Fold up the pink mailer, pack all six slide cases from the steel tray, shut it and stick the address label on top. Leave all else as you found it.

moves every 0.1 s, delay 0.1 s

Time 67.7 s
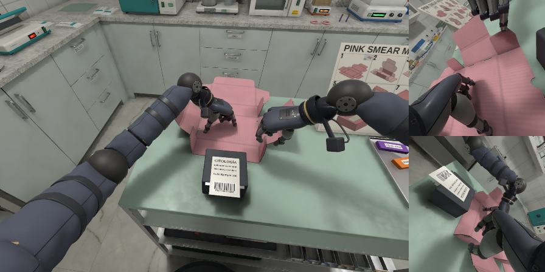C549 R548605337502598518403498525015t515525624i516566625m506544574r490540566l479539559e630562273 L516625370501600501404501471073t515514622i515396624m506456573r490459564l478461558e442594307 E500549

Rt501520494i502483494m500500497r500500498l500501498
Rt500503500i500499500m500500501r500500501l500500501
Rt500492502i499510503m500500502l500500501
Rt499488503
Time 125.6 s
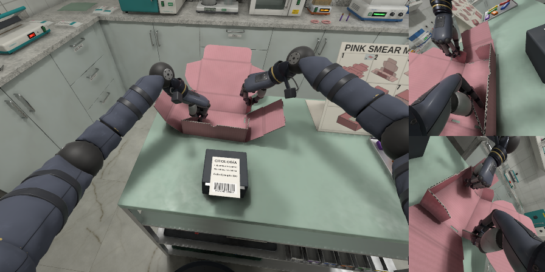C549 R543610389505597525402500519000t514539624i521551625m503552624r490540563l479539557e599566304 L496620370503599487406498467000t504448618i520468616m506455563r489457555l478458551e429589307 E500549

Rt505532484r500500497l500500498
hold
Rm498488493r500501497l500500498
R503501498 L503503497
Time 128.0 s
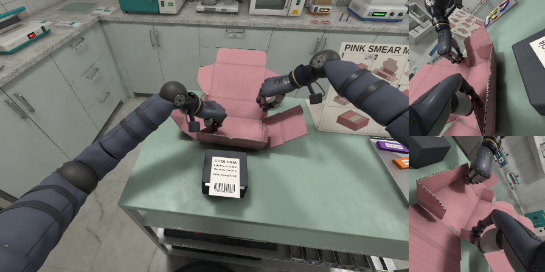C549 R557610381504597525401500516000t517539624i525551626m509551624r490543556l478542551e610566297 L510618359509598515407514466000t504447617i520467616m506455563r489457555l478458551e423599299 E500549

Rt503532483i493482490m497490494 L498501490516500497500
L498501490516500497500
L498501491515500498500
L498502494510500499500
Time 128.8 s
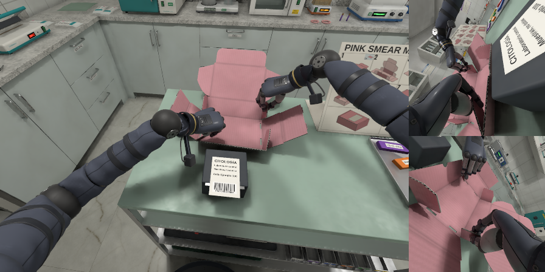C549 R557610381504597525401500516000t517540624i525551625m508552624r490543556l478542551e610566297 L509616355514587547408529473000t504447617i520467616m506455562r489457555l478458551e415607289 E500549

L498500499t510500501i499493503m500500502r500501502l500501501
L498497497t509517506i496475508m500502507r500501504l501502505
L497490493t509529507i496468509m500501507r500502508l501501505
L496483490t509532507i495463508m500501505r500501505l501501507
L496477489t509525503i497474502m500500503
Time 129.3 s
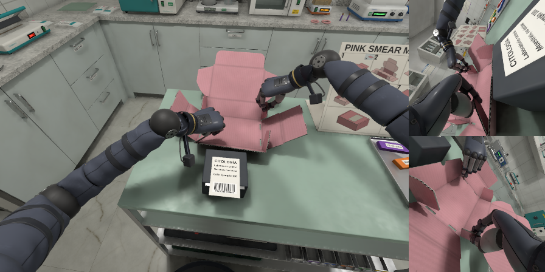C549 R557610381504597525401500516000t517540624i525551625m508552624r490543556l478542551e610566296 L508614353514588546408529473000t508459621i517448623m506456568r490459560l478460555e415606289 E500549

L497473490498501500500t504509501i499490500m500500502r500500502
L501476496494503503500t502501500i500499500m500500502
L505481503490506506500t499498500i500503500m500500503r500500502
L509488508488508507500t499498500i500502500m500500502r500500502
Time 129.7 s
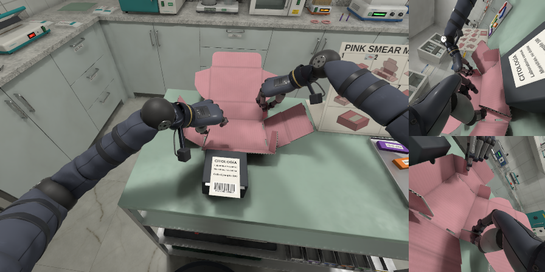C549 R557610381504597525401500516000t516540624i525551625m509553624r490543556l478542551e610566297 L507604350513589543407526474025t516481625i515426625m506456571r490459564l479461560e414602294 E500549

L509493511487508507500m500500502
L509495512487508507500
L509496513487508507500
L510496514488508507500
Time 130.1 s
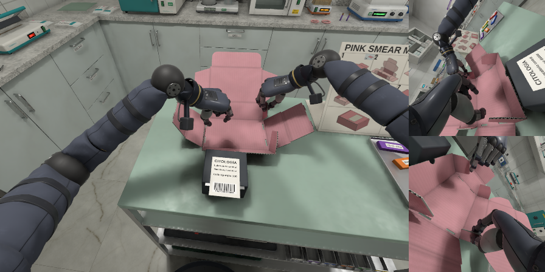C549 R557610381504597525401500516000t516540624i525551625m509553624r490543556l478542551e610566296 L511601353507597524402512482022t515479624i515427625m506456574r490459566l479461560e422591304 E500549

L511496514488508507500
L512497514488507507500
L511498512489507506500
Rt505531484i494482491m496487494 L507498507493504504500
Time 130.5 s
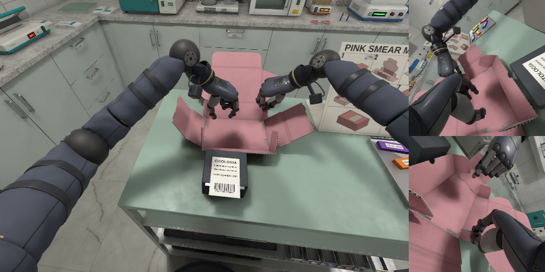C549 R557610381504597525401500516000t516540624i525551625m509553624r490543556l478542551e610566296 L515599359498600505400499493022t515479624i515427625m506456574r490459566l479461560e436581312 E500549

L502499502
L499500500500500500500
Ri495481491m504489494
hold
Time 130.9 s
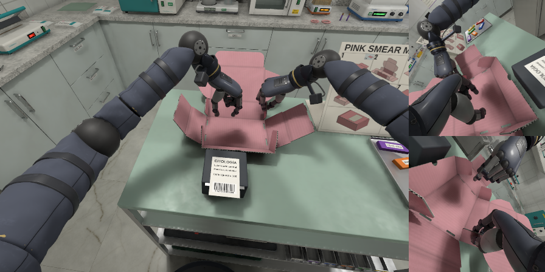C549 R557610381504597525401500516000t515540624i523552625m501552625r490543556l478542551e610566297 L517599360495600498400495497022t515479624i515427625m506456574r490459566l479461560e441577313 E500549

L500500500
hold
L499499499
hold
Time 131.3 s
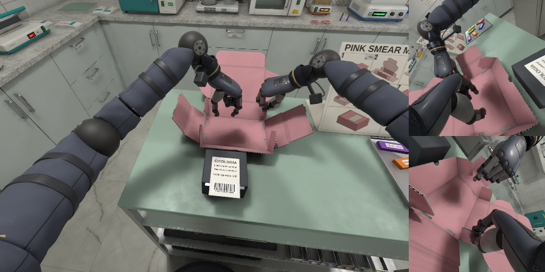C549 R557610381504597525401500516000t517540624i525552626m506552625r490543556l478542551e610566296 L517599360495600498400495497022t515479624i515427625m506456574r490459566l479461560e441577313 E500549

hold
L500500499
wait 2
Rt503530484i493480490 L512517504500498500500t500509500i500492500
L523534509500496500500t500517500i500483500
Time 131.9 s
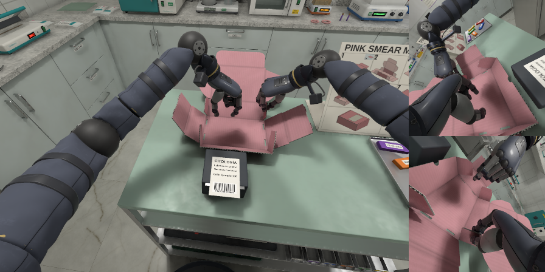C549 R557610381504597525401500516000t517540624i525552626m506552625r490543556l478542551e610566296 L517599360495600498400495497022t515479624i515427625m506456574r490459566l479461560e441577313 E500549

L522541507500496500500t500524500i500477500
L515540504t500523499i500480500
L507537501i500486499
L502533499501499500500
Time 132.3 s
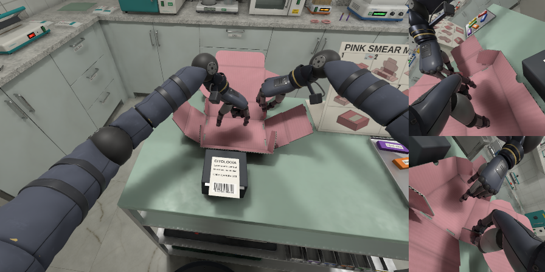C549 R557610381504597525401500516000t516540624i525552626m506552625r490543556l478542551e610566296 L525615363495600498400495492059t515504625i515403626m506456574r490459566l479461560e448582311 E500549

L500524499
L499515500
L499515500
L499518500
